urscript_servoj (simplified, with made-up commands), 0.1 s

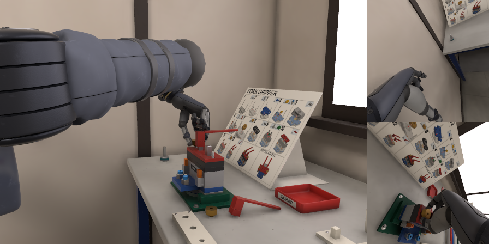R joints 96 -4 -100 50 66 -113 86, 615 -65 132, -31 -29 -90, 68 -73 0, 9, tips 16 30 124, 15 63 124, 6 44 69, -10 40 61, -21 40 55. L joints 6 64 31 121 70 -99 16, 419 444 186, 0 0 -100, -100 0 0, 72, tips 15 12 123, 16 -105 124, 6 -44 74, -10 -40 66, -21 -39 60. Torso joints 580. Base. Camera -73 -542 308, 79 60 -15, 60 -80 0
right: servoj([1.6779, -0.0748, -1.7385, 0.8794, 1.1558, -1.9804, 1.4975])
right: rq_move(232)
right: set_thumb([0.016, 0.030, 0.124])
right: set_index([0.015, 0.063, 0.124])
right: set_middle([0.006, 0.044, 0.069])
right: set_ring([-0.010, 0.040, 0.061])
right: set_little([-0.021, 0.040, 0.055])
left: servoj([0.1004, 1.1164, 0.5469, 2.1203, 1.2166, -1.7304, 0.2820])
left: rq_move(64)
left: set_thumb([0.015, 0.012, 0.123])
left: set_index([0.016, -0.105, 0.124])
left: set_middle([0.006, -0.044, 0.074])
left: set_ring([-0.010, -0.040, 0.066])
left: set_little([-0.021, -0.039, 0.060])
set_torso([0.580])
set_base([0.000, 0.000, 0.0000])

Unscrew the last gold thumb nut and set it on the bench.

right: servoj([1.6952, -0.0029, -1.7352, 1.0443, 1.1242, -1.9204, 1.4449])
right: rq_move(255)
right: set_thumb([0.019, 0.059, 0.112])
right: set_index([0.020, 0.036, 0.113])
right: set_middle([0.006, 0.044, 0.066])
right: set_ring([-0.010, 0.040, 0.059])
right: set_little([-0.021, 0.040, 0.054])
left: servoj([0.1013, 1.1174, 0.5447, 2.1202, 1.2164, -1.7295, 0.2831])
left: set_index([0.016, -0.106, 0.124])
set_base([0.000, 0.000, -0.0003])
